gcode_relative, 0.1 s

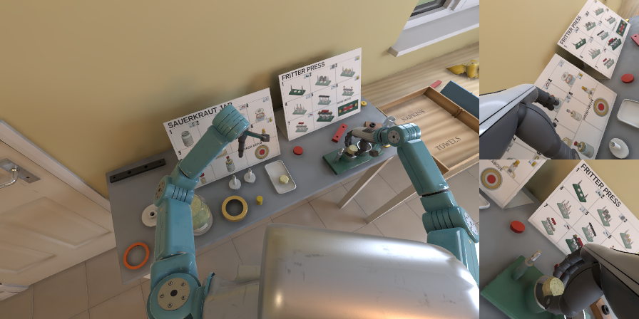R 637 -296 89, 0 0 -100, 90 44 0, 34, tips 15 21 124, 21 70 125, 4 71 125. L 542 148 254, 0 0 -100, -100 0 0, 96, tips 15 12 123, 21 -106 124, 4 -106 125. Base. Camera 81 110 846, 54 6 -84, 5 -100 -4

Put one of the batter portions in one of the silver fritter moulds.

T1 G91 G1 X0.9 Y0.4 Z-3.3 A0.1 B0.1 C0.6 S19.3
